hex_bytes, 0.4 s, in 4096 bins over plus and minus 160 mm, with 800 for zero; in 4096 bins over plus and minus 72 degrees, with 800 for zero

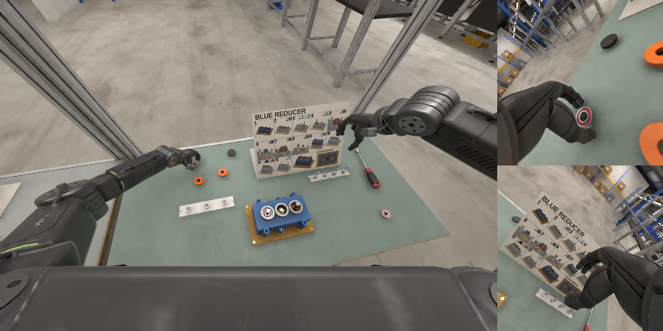R 297 377 349, 0 100 0, -18 0 98, 48, tips 12 8 104, 20 69 106, 5 70 105, -8 33 56, -18 33 50. L -268 677 468, 0 100 0, -31 0 -95, 48, tips 13 -9 104, 19 -70 105, 5 -69 105, -8 -34 55, -18 -33 50. Base. Head 0 56. Camera 1549, 0 83 56, 100 0 0

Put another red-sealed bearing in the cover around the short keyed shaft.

80080080080080080066B80080080080080080080080080080080080080080080080B8088678008008006208127EF8118008008007FF7F4807800800800800800800800800800800800
